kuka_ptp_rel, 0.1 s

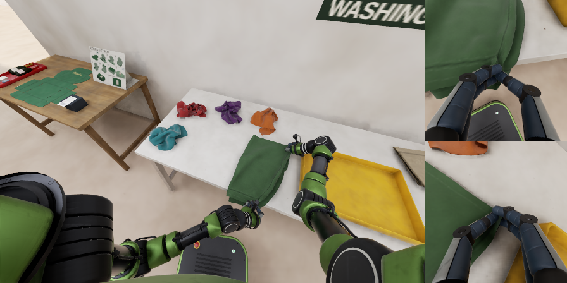R joints 26 32 61 39 -92 24, 724 -406 28, 67 1 -74, 36 -88 32, 0, tips 0 -4 144, 12 3 145, -12 9 147. L joints -61 -14 113 21 -45 97, 329 -169 21, 63 -35 -70, -48 -88 0, 0, tips 0 7 145, 12 1 146, -12 -5 146. Torso joints 571. Base. Head 8 52. Camera 108 9 790, 61 9 -79, 14 -99 0

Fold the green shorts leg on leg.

R: PTP_REL {A1 0.09, A2 0.07, A3 0.07, A4 0.00, A5 -0.17, A6 0.02}
R: GRIP(37.4)
R: SET_thumb({thumb_x 0.0, thumb_y -2.1, thumb_z 0.1})
R: SET_index({index_x 0.0, index_y -1.0, index_z 0.4})
R: SET_middle({middle_x 0.0, middle_y 2.8, middle_z 0.2})
